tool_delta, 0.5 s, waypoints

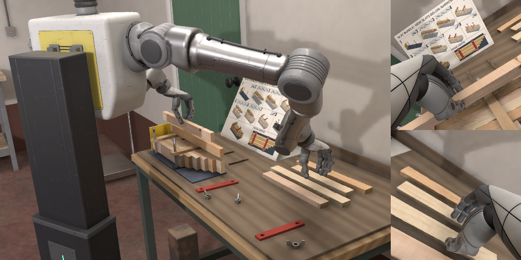R 345 638 1419, -6 99 9, 88 1 48, 40, tips 14 23 134, 24 79 135, 7 79 135, -11 79 131. L -82 528 1765, 5 99 -9, -88 0 -47, 12, tips 16 -35 134, 25 -64 135, 6 -64 135, -12 -63 131. Base. Camera 716, -2 31 95, 100 8 0

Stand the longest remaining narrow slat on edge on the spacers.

R497502532511500502501t500500500 L491492538499500503488t500476491i498515494m500507497r500503499 B500500500
